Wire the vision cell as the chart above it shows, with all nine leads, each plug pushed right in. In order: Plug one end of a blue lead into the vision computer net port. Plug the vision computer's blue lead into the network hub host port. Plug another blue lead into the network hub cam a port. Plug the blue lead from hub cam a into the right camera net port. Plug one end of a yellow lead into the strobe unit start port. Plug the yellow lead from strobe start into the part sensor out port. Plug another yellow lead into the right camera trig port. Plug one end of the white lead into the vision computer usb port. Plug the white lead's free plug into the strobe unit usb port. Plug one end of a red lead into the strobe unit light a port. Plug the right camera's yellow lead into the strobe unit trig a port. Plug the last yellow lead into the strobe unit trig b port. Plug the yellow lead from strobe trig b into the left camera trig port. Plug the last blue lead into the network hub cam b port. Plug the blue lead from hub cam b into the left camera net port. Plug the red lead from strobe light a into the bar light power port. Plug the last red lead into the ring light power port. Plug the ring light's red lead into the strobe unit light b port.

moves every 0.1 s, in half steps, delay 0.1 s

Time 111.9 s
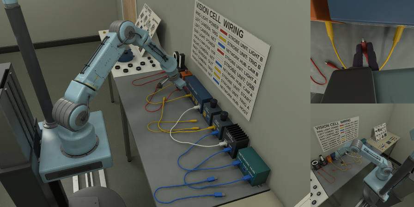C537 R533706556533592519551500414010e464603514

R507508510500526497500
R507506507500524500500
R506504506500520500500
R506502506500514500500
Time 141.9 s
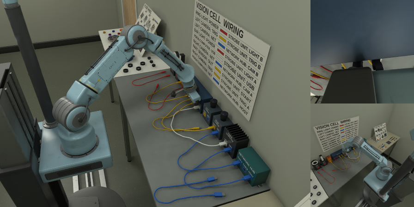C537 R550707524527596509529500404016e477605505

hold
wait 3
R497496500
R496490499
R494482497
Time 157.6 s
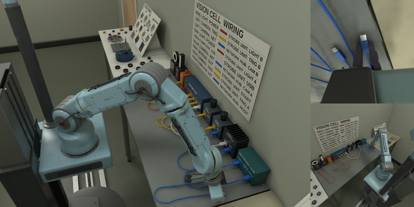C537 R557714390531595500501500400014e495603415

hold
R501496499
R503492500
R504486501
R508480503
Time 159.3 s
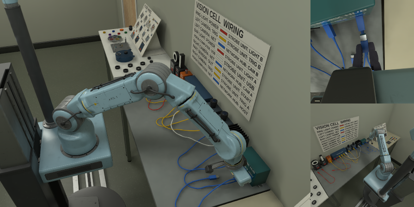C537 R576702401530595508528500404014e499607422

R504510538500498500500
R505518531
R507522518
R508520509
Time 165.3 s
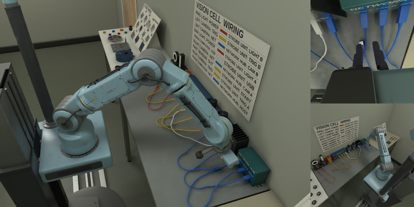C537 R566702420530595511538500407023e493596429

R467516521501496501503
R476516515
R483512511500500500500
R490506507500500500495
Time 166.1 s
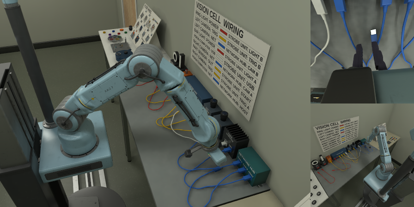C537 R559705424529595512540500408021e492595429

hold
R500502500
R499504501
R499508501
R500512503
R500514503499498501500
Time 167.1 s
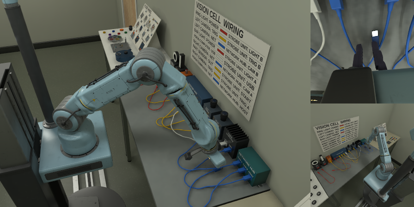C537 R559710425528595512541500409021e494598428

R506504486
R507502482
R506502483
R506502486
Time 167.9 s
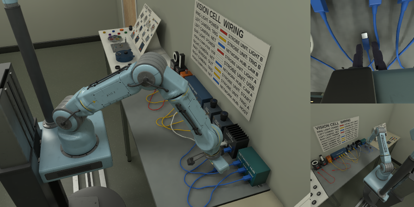C537 R561711419528595512541500409021e495600425

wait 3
R500502500
R500506500
R500510500501500499500
R500512500
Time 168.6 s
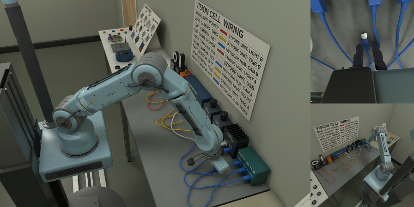C537 R561712419528595512541500409021e496601424

R500510500
R500506503
R499504501
hold
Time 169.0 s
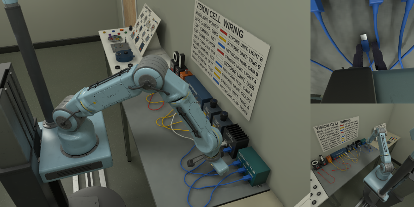C537 R561714419529595513541500409021e496602423

hold
R500500500500500500479
hold
hold
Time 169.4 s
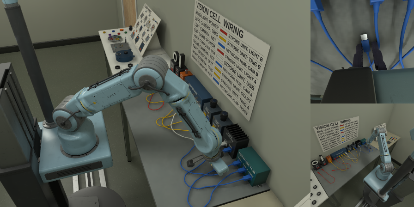C537 R561714419529595513541500409018e496602423

hold
hold
hold
hold
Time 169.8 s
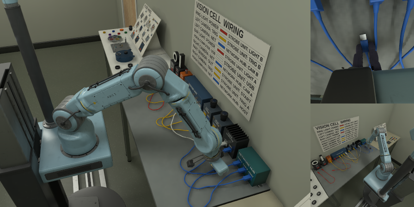C537 R561714419529595513541500409014e496602423

hold
R500496500
R500492500
R500486500
R499480501
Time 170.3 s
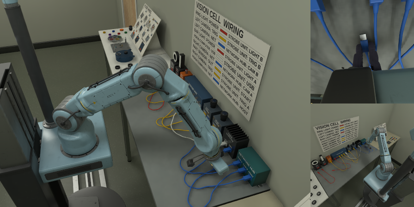C537 R561712419529595513541500409014e495601424

R499470501
R500464503
R499460510
R496462521
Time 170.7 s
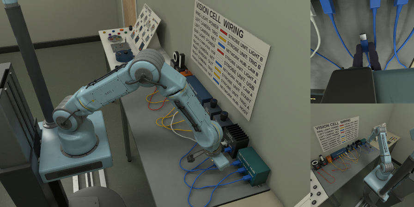C537 R561706420529595513541500409014e493597425

R494470534
R493482544
R493488549
R491494551
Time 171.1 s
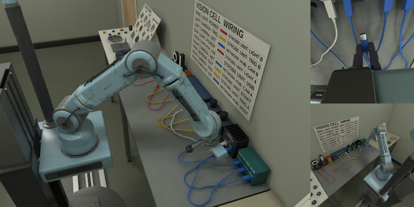C537 R559700428529595513541500409014e490592431

R491496548
R491496548
R490496549e494492540
R488496551500502500500
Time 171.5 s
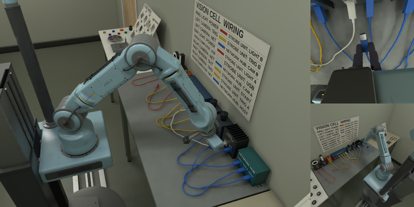C537 R557699439529595513541500409014e489590438

R491496551500504500500
R493498549500506500500
R493500549500506500500
R491500551500506500500
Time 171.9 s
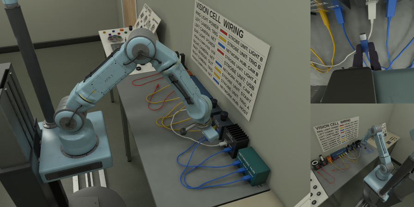C537 R555699451529595512537500407014e488588449

R493500549500506500500
R493502549500506500500
R493502549500506500500
R494502548500506500500
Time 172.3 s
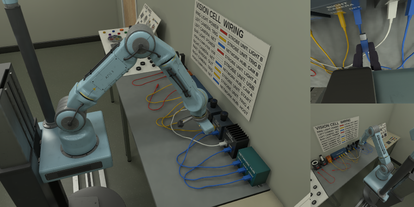C537 R554699461530595511533500406014e487588455

R494504545500506500500
R493504549500506500500
R493504549
R497504548500502500500
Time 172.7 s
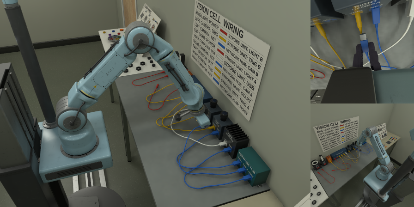C537 R552700473530595509529500404014e485588467

R498506547
R500506548
R503508548
R504512547
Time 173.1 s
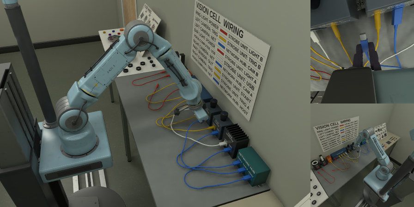C537 R552701482530595509528500404014e484590473

R504522533
R506528520
R510526510
R513518507
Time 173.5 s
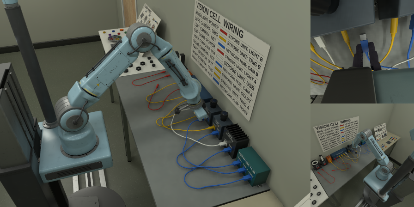C537 R554706488530595509528500404014e486594478

R510510504
R508504503
hold
hold
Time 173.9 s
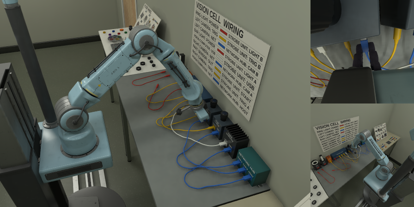C537 R556708489530595509528500404014e488597479

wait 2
R503500500
R506498500
R507500501
R506500503
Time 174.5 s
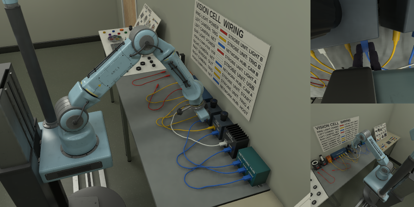C537 R557708489530595509528500404014e488597479

R506500503
R507500501
R508500503
R508500503
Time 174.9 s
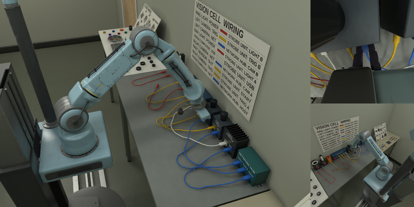C537 R558708490530595509529500404014e488598480

R511500503501500499500
R511500503
R511498503
R513498504
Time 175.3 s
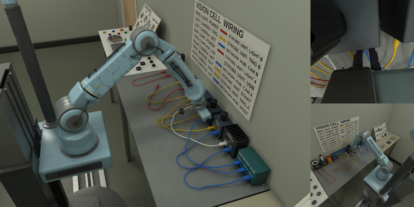C537 R559708490529595510528501404014e489599480

R516498504
R516500504
R513500504
hold
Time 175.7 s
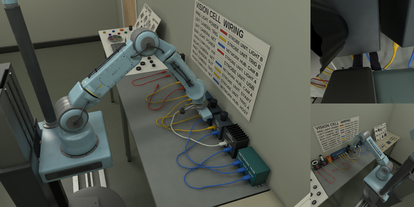C537 R560708490529595509528501404014e489600481

hold
R508500503
R507500501
R503500500
R499500499
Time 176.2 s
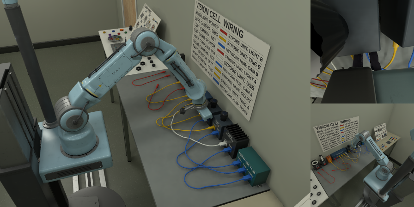C537 R560708490530595510528501404014e489599480

hold
hold
R499500499500500500515
R500500500500500500506
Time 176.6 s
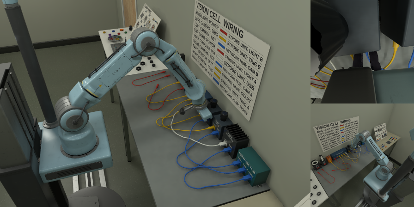C537 R560708490530595510529501404014e489599480

R499500501
hold
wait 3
R499496501
R497490500
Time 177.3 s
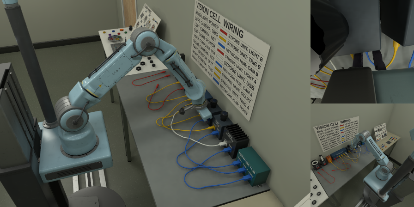C537 R560708490530595510529501404020e489599480

R493482499
R492476497
R484474496500498500500
R475474494500492500500
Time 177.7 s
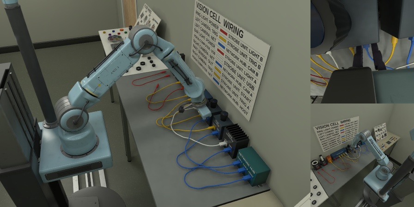C537 R558703490531595510529501404020e486595479

R463478491499484501500
R456486490499478501500
R449490488500474500500
R445492487500472500500
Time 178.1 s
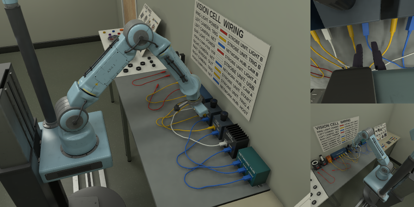C537 R549699488529595513541500409020e482588472

R449492488500470500500
R458496491500472500500
R469498494499472501500e496488470
R476498496499472501500
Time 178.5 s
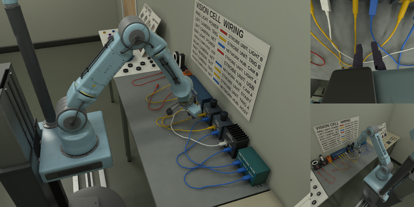C537 R539698486526595519559500420020e480583463

R480498497500472500500
R480498497500472500500
R480500500500472500500
R480500500501472501500
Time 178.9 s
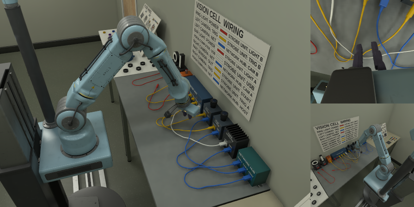C537 R535698486521595523576499434020e480582456

R480498497501472501500
R480498497500472500500
R480498497500474500500
R483500497500474500500
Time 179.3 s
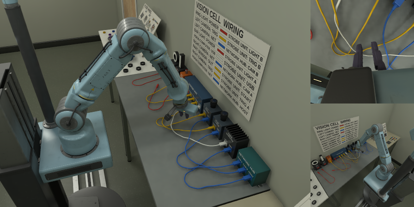C537 R530697485515595527588500452020e481582450

R484500496500476500500
R484500498500480500500
R487500499500484500500
R490500499500486500500
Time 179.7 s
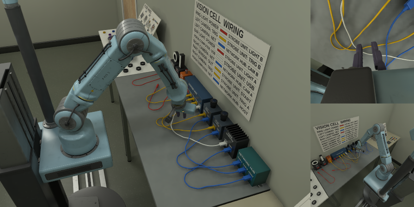C537 R527697485511595529594499467020e481581447

hold
R497502500501496501500
hold
hold
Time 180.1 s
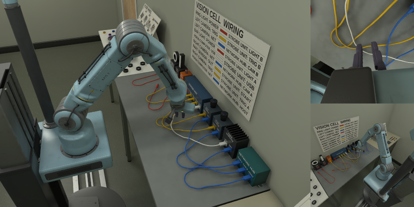C537 R526698484509595530596500473020e481582445

hold
B500501500
B500506500
B500514500
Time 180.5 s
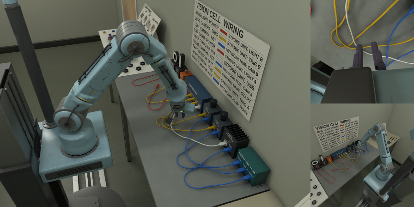C537 R526697485509595530596500473020e481582446

B500524500
B500533500
B500542500
B500550500
